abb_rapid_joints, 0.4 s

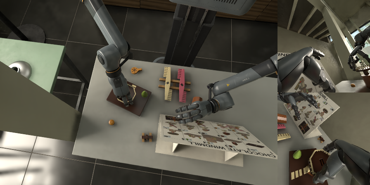R joints -6 70 -43 122 27 -29 28, 408 -234 119, -2 3 -100, 84 54 0, 88, tips 17 -6 124, 28 100 125, 6 98 125, -14 43 56. L joints 11 42 -70 87 35 53 14, 435 29 152, 38 -86 -34, -43 17 -89, 96, tips 17 13 122, 29 -106 123, 6 -107 125, -18 -107 121. Torso joints 857. Base. Camera 647 -84 957, -29 -10 -95, -27 96 -2
T_ROB_R: MoveAbsJ [-5.7,70.1,-43.3,122.0,27.3,-29.4,27.5], vmax, fine, tool0;
T_ROB_R: g_MoveTo 88.1;
T_ROB_R: Set_thumb [17.4,-5.6,123.5];
T_ROB_R: Set_index [28.4,100.0,125.3];
T_ROB_R: Set_middle [5.6,98.2,124.9];
T_ROB_R: Set_ring [-13.6,43.2,56.1];
T_ROB_L: MoveAbsJ [10.6,42.3,-70.3,86.7,34.5,52.7,14.2], vmax, fine, tool0;
T_ROB_L: g_MoveTo 96.0;
T_ROB_L: Set_thumb [16.9,12.7,121.9];
T_ROB_L: Set_index [29.1,-106.0,123.5];
T_ROB_L: Set_middle [5.6,-107.0,124.6];
T_ROB_L: Set_ring [-18.0,-107.0,121.0];
Set_torso [856.7];
Set_base [0.0,0.0,0.0];

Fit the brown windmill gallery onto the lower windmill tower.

T_ROB_R: MoveAbsJ [-5.4,68.9,-44.0,120.5,27.1,-28.8,26.9], vmax, fine, tool0;
T_ROB_R: g_MoveTo 73.3;
T_ROB_R: Set_thumb [18.8,16.1,125.7];
T_ROB_R: Set_index [27.6,90.8,126.9];
T_ROB_R: Set_middle [5.6,90.5,124.9];
T_ROB_R: Set_ring [-13.4,42.8,56.5];
T_ROB_L: Set_middle [5.6,-106.9,124.6];
Set_base [-0.1,-0.1,0.0];
